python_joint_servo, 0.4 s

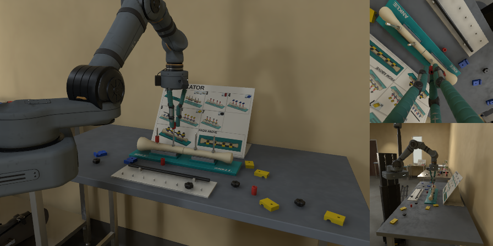R joints -3 -36 36 87 -18 67 -110, 532 270 995, 0 0 -100, -75 -66 0, 14. Torso joints 799. Base. Camera 109 -679 1273, 43 87 -26, 90 -44 2
arm.servo_j([-0.058, -0.633, 0.625, 1.524, -0.319, 1.168, -1.923])
arm.gripper.move(0.014)
torso.move(0.799)
base.move(0.000, 0.000, 0.000)

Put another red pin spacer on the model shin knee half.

arm.servo_j([-0.053, -0.639, 0.642, 1.537, -0.307, 1.132, -1.910])
arm.gripper.move(0.008)
